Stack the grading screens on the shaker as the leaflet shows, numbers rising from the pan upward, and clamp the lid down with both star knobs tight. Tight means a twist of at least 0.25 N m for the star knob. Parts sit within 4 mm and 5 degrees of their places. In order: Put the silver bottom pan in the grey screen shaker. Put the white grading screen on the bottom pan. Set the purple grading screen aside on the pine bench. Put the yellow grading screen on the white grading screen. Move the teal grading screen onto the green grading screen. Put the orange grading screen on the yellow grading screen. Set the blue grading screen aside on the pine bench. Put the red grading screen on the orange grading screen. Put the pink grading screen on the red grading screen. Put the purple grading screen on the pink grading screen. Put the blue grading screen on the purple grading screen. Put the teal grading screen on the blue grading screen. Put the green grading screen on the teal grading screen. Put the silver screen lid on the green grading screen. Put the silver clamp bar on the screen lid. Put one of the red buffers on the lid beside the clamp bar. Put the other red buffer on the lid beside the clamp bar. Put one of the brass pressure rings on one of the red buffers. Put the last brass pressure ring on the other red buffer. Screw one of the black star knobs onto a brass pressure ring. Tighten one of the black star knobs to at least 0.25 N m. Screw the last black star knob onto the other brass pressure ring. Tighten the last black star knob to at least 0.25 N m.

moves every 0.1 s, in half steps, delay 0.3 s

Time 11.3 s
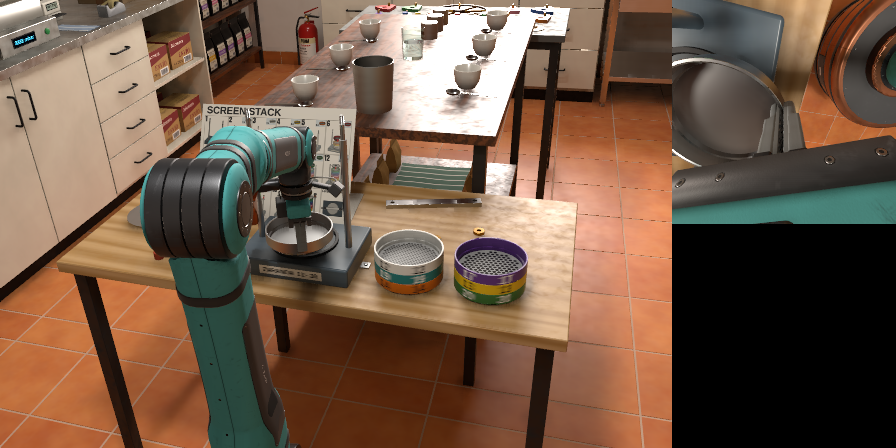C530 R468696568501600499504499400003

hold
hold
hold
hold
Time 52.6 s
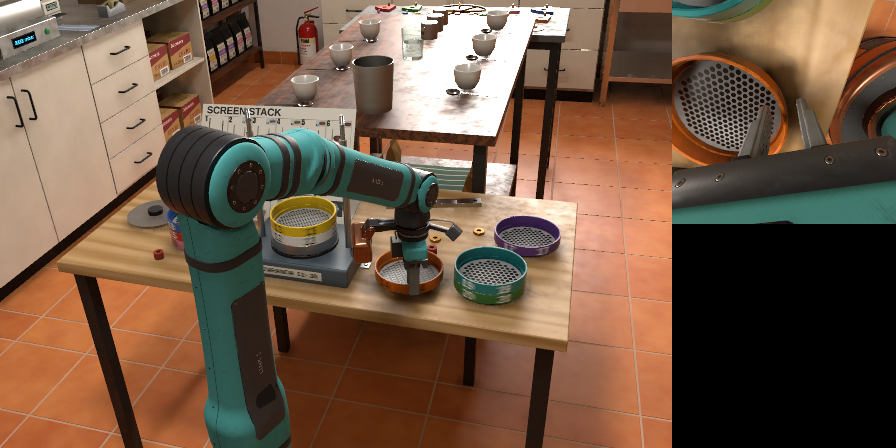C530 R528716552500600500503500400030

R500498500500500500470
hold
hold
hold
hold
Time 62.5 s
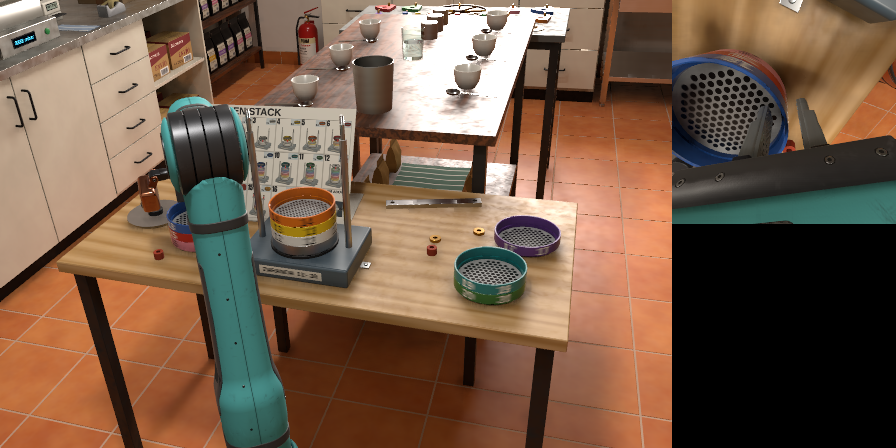C530 R406704607500600500528500404030

R501496496
R501486496
R499472498
R495454496
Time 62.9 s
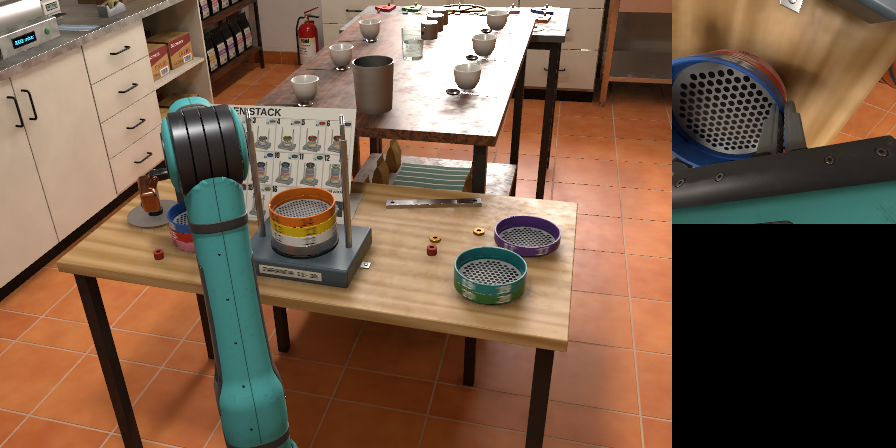C530 R406704607500600500528500404004

R485442495
R461446491502498501500
R433462487502496501500
R399476481502492501500
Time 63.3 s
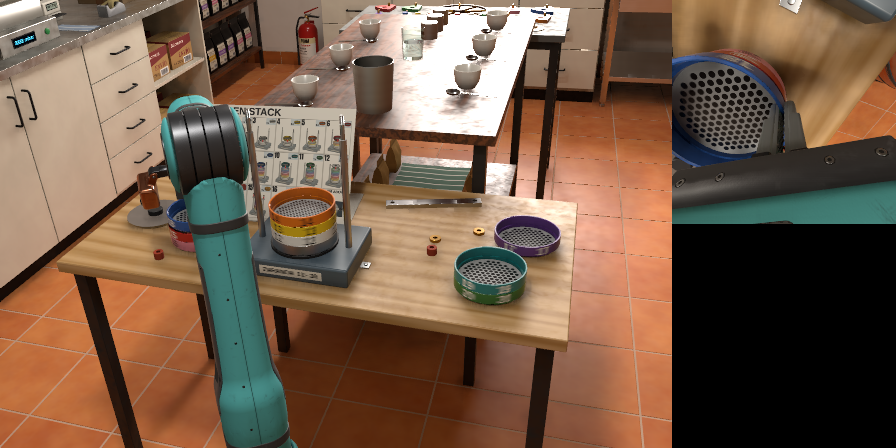C530 R406701607500600500528500404004

R370486475500488500500
R354494471500486500500
R352506469499484502500
R364524470501490503500
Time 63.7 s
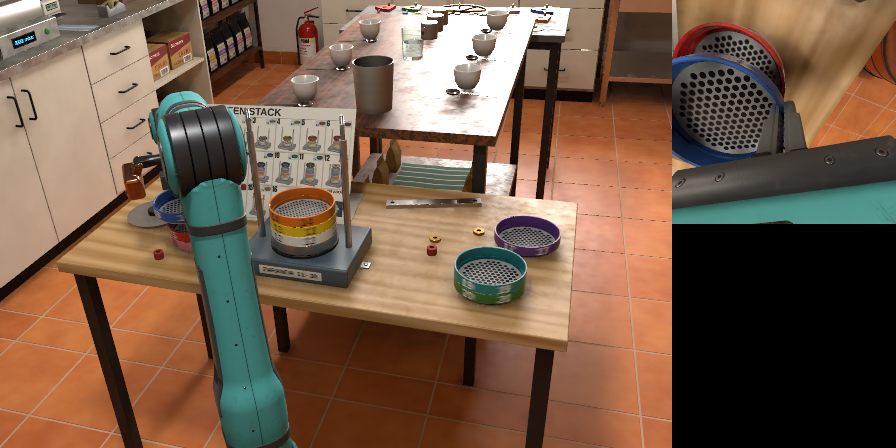C530 R395695605500600500531500405004

R382546474501498503500
R406566481501510503500
R429582489499518502500
R457584494499518502500
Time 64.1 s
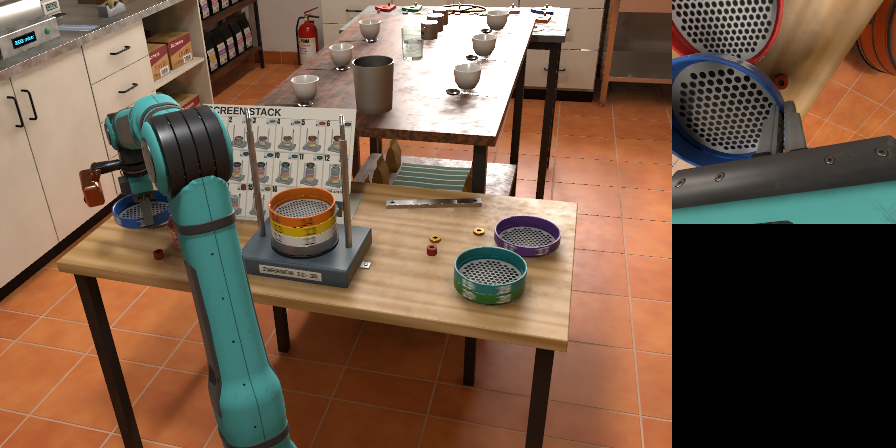C530 R372697601501600500537500407004

R478578496
R493558496502506501500
R499538498
hold
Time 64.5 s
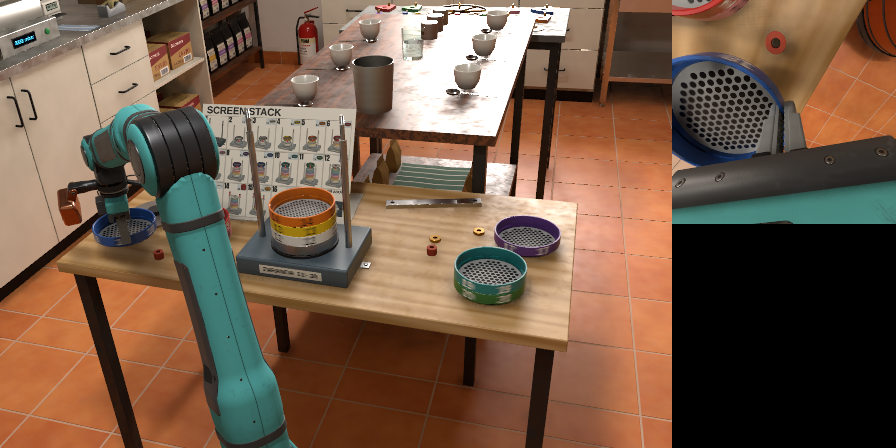C530 R361710599500600499530499405004

hold
hold
hold
R499498498500500500522
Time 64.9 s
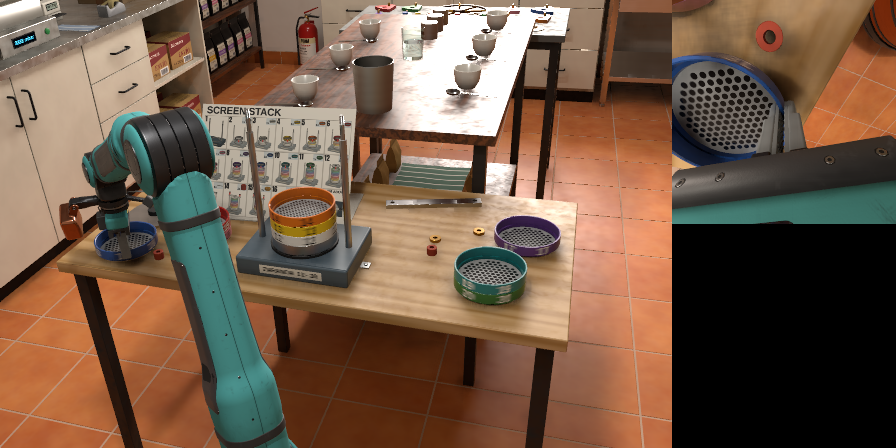C530 R360716599500600500528500404004

hold
hold
R501498498
hold
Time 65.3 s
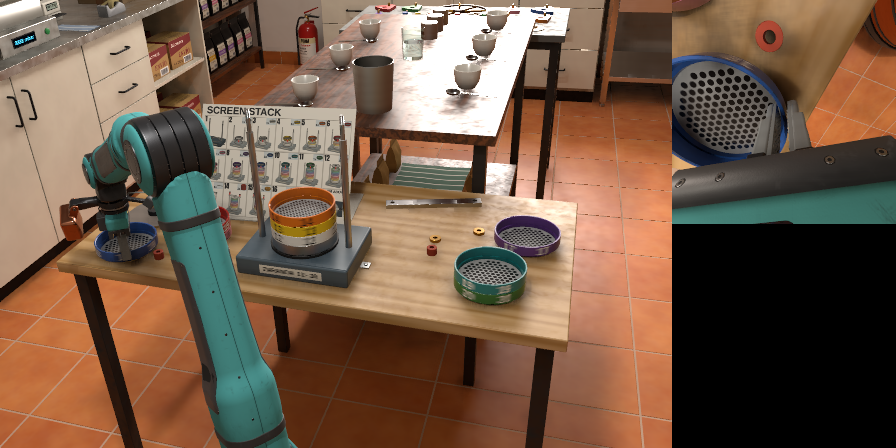C530 R360716599500600500528500404026

hold
R501486498
R501474498
R501458498
R502448499
R509440498500502500500
R523440500500506500500
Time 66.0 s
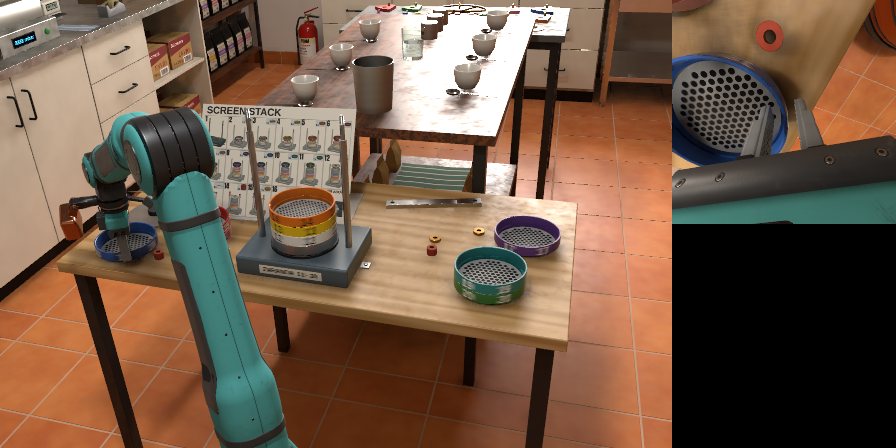C530 R360714599500600500528500404026

R546448505500512500500
R573460512500518500504
R603468517500526500500
R624472521500532500500
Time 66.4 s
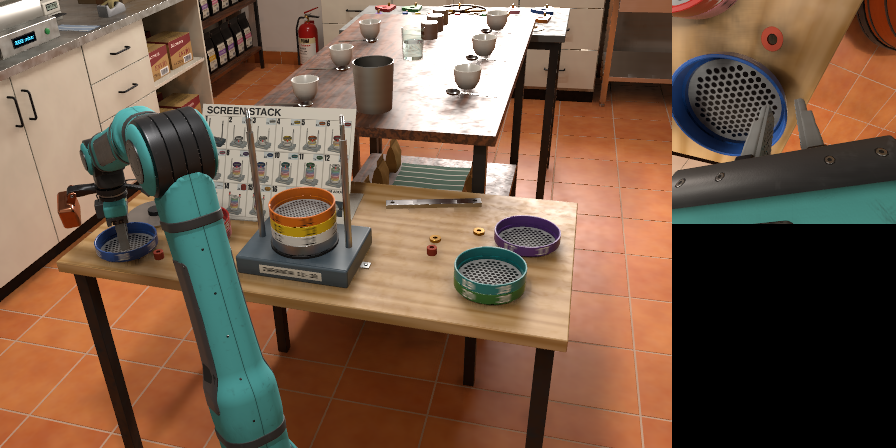C530 R362706599500600500527500404026

R633474520502534500500
R628482521502532498500
R609488517500526498500
R589494513500522498500
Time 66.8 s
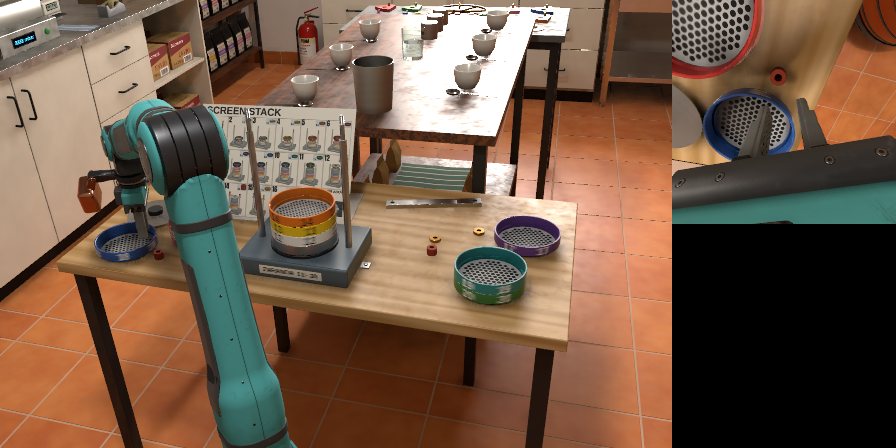C530 R378701602499600500513500401030

R564498509500516498500
R544498506500512498500
R524498503
hold
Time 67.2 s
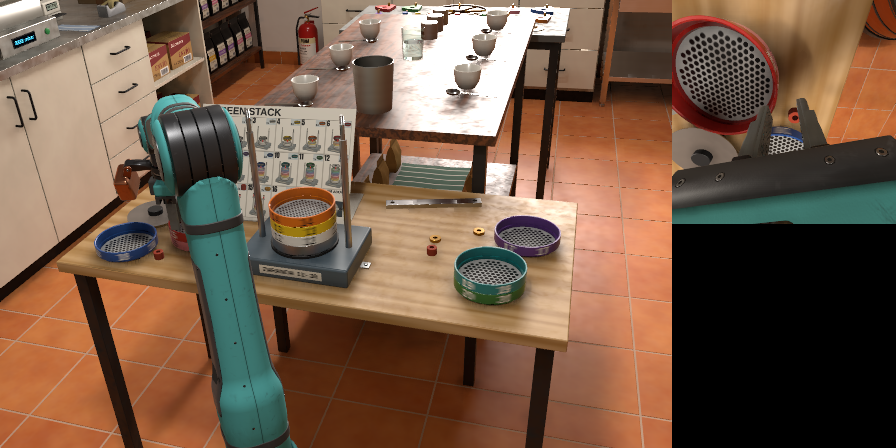C530 R396699605499600500498500400030

hold
R502496498
hold
hold
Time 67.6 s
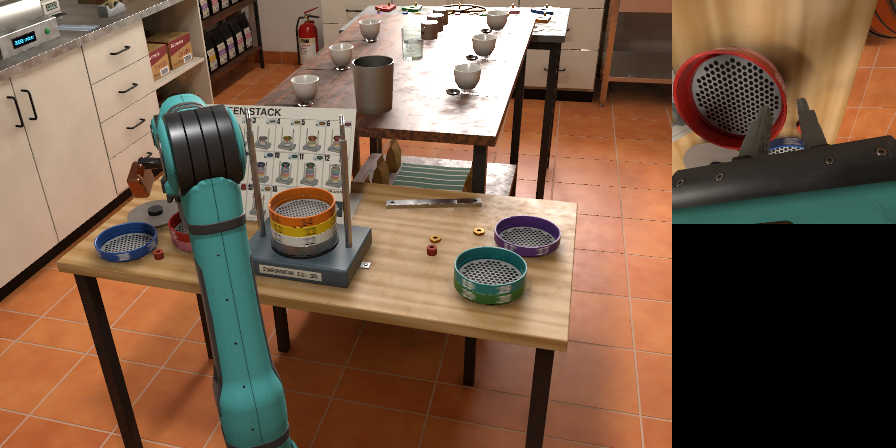C530 R400699606500600500494500400030

R500506498
R500518498
R500530498
R500536496
R500540498
R500540498
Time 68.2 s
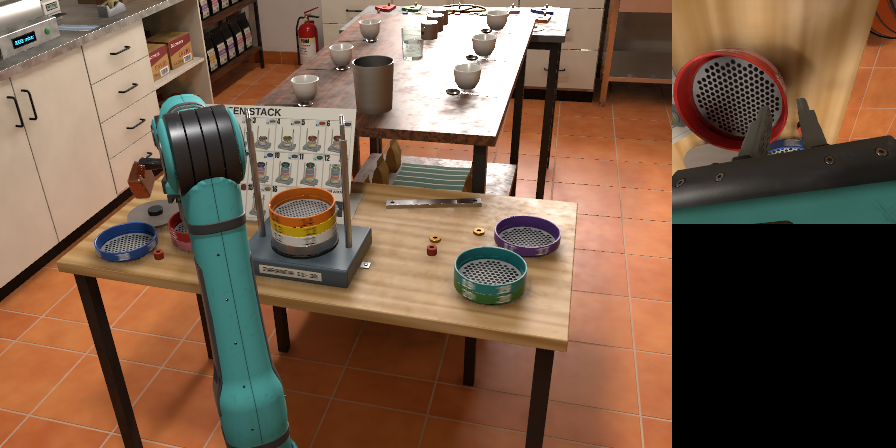C530 R400701606500600500494500400030

R500534498
R500526498
R500514496
hold
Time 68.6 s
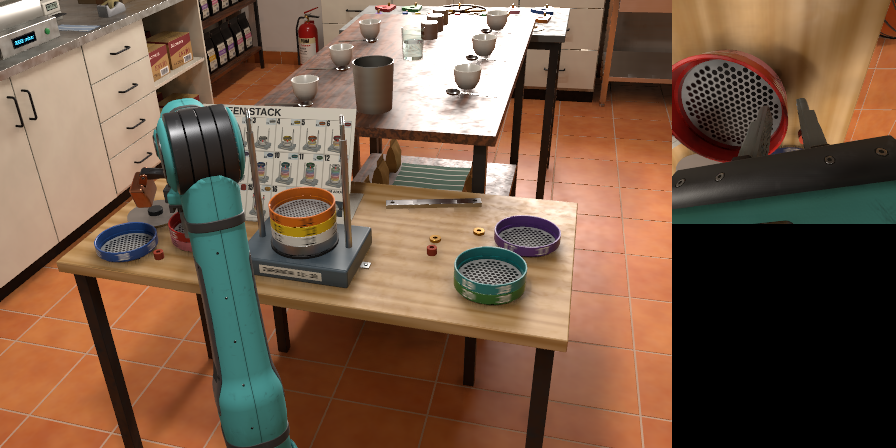C530 R400708606500600500494500400030

hold
hold
R500496498502500502470
hold
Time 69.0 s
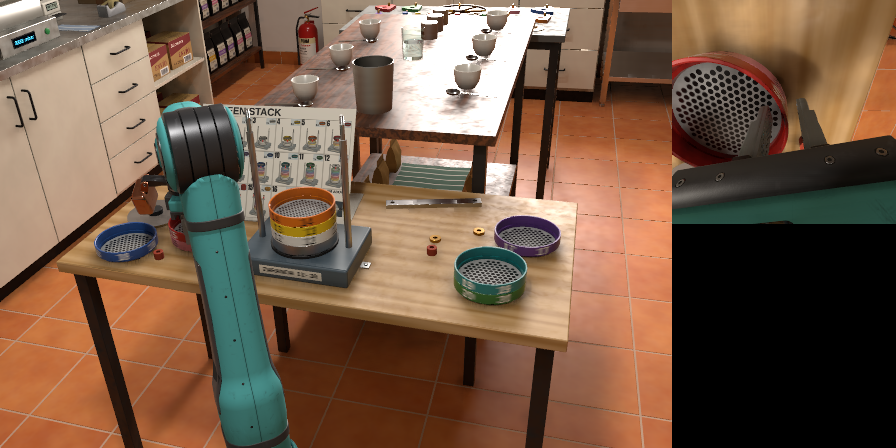C530 R400711606500600500494500400030

hold
R500498498500500500500
R500496498
R500486498
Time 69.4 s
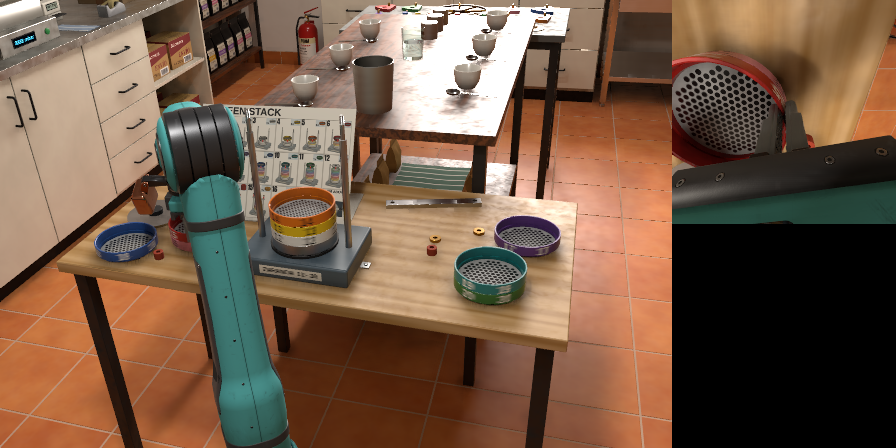C530 R400710606500600500494500400004

R502474496
R503452490
R509434477
R521422451502498500500
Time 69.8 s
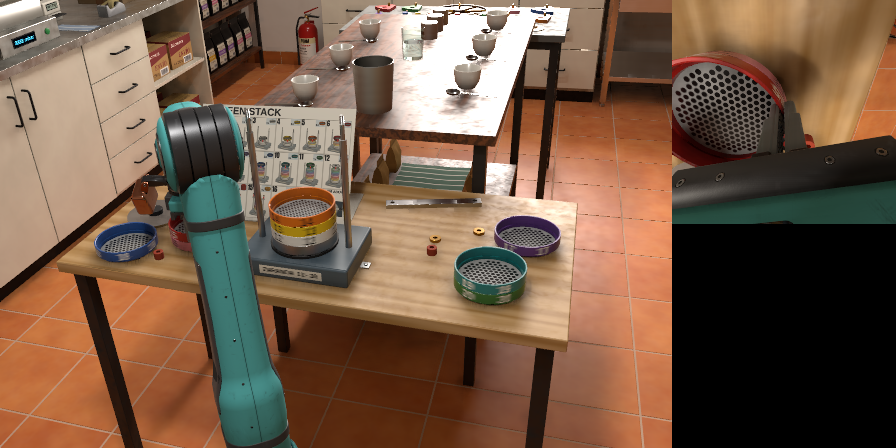C530 R400710606500600500494500400004

R535420420
R550420391500496500500
R559420375500496500500
R565420368
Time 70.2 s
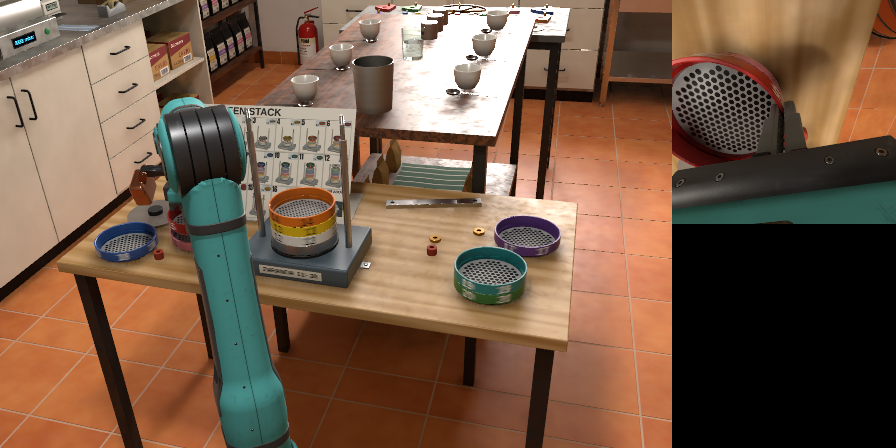C530 R402700602500600500494500400004

R570418367500496498500
R577420369
R585424373500500498500
R599430385500506500500
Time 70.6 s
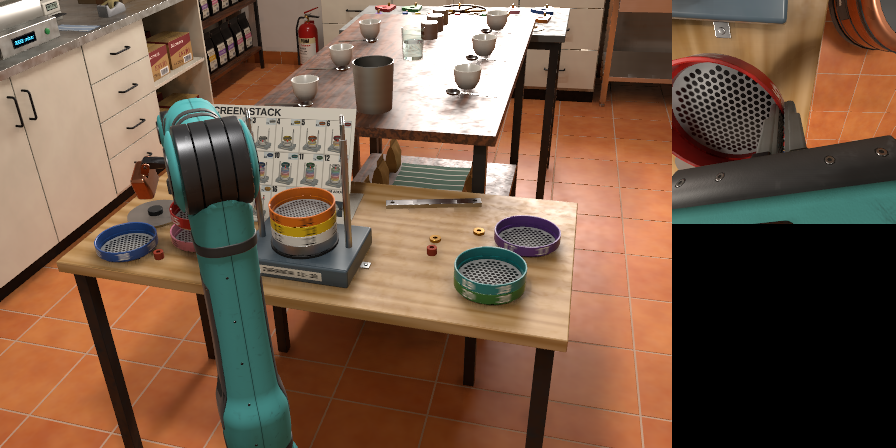C530 R411688583499600500496500400004

R613436403500512500500
R632446433500518500500
R644458464500522498500
R649476504500522498500
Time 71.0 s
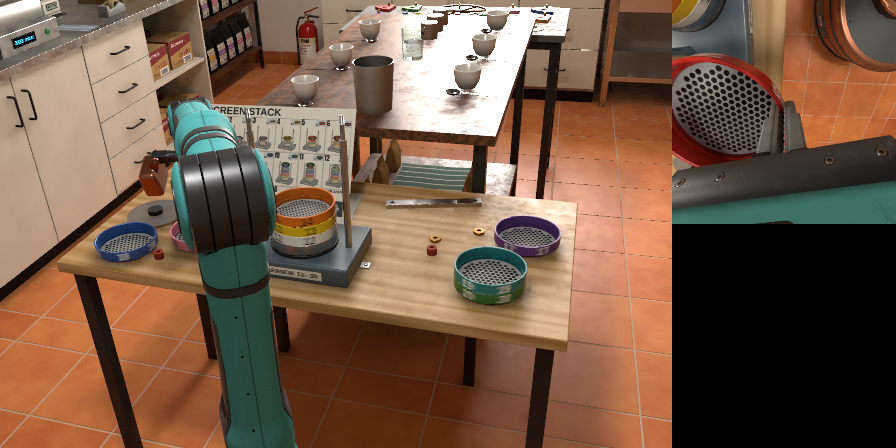C530 R425676563500600500496500400004

R647490537500518498500
R631504566500506498500
R609512580500494498500
R580518581501486496500
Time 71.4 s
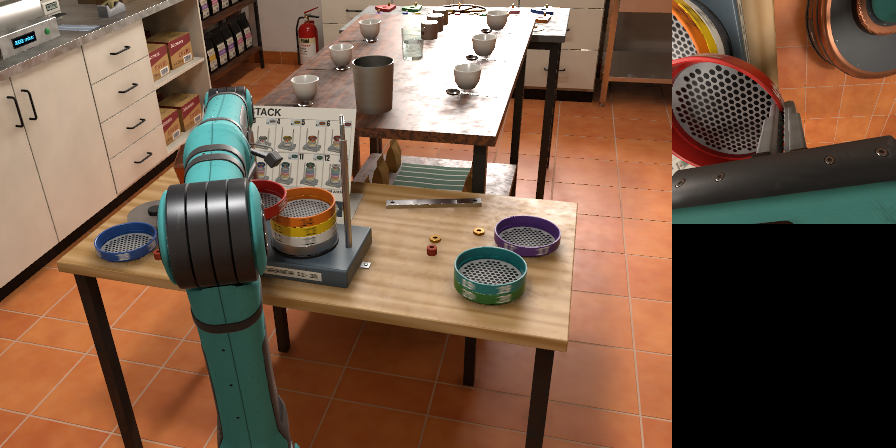C530 R447670558499600500485500401004

R557520571501482496500
R536518553502484498500
R523514536502486500500
R512506519502492500500
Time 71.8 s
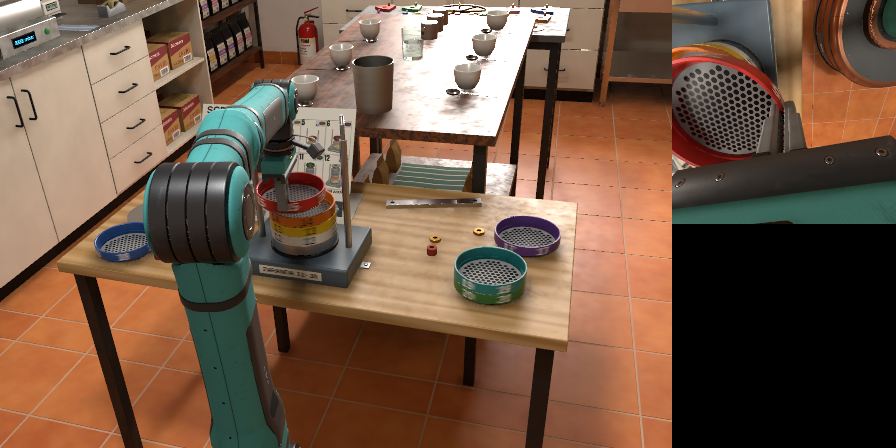C530 R464672570499600500487500401004

R505502508
hold
hold
hold
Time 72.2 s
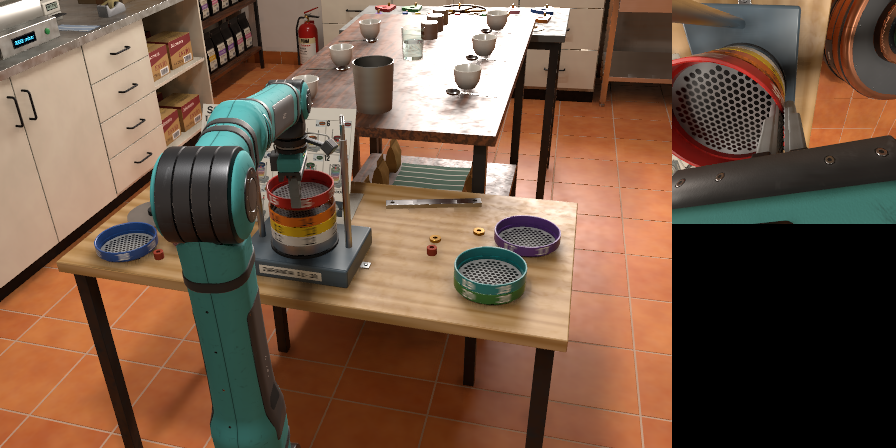C530 R468675576500600500494500400004

R500504498
R500512498
R500520498
R500522498
R500520498
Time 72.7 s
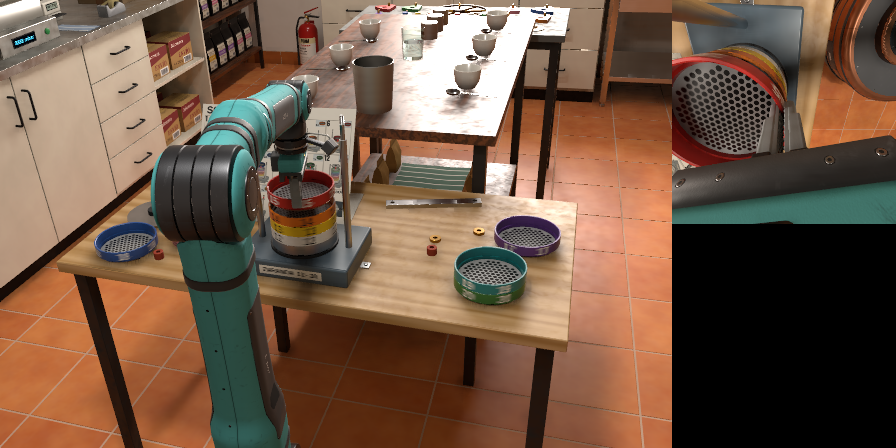C530 R468676576500600500494500400004

R500516498
R500510498
hold
R500500498
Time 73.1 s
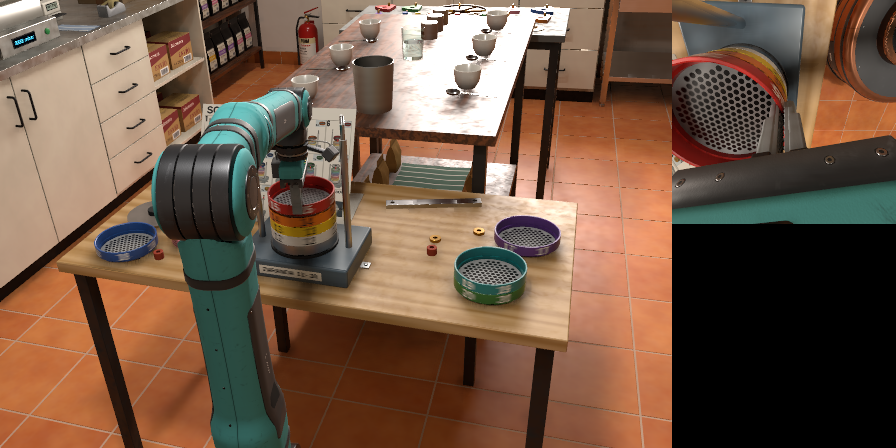C530 R468680576500600500494500400004

hold
hold
R500498498500500500522
hold
hold
